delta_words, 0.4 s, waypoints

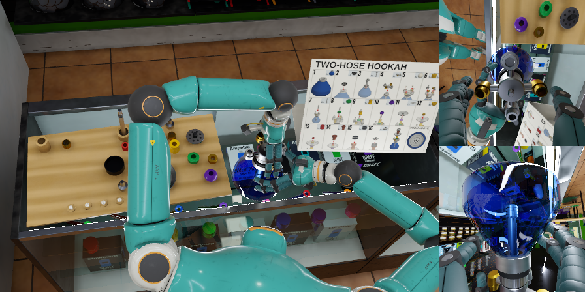R 210 1104 634, -86 42 28, -31 2 -95, 92, tips 0 -53 146, 12 63 147, -12 49 147. L 199 1014 639, 0 100 1, -17 -1 99, 126, tips 0 75 146, 12 -74 147, -12 -74 147. Base. Camera 1190, 6 84 54, 100 -7 0

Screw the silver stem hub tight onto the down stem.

R left 1 down 8 near 1 tipright 1 close 15t500519500i500486502m500486500 L left 1 down 1 away 1 ccw 4 close 18t500488500i500512500m500512500 B500500500
